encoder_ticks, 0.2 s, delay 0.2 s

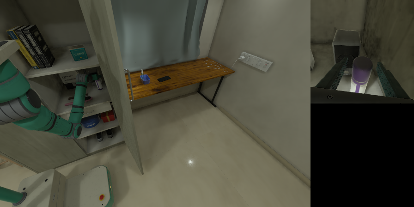R joints -93 19 26 112 0 -65 -9, 287 704 148, 27 86 -44, 95 -30 0, 74. Camera 399 -493 751, 29 68 -68, 92 -40 0
984,2263,2345,3317,2047,1311,1943,74

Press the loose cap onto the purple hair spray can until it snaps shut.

979,2226,2342,3367,2052,1294,1957,74
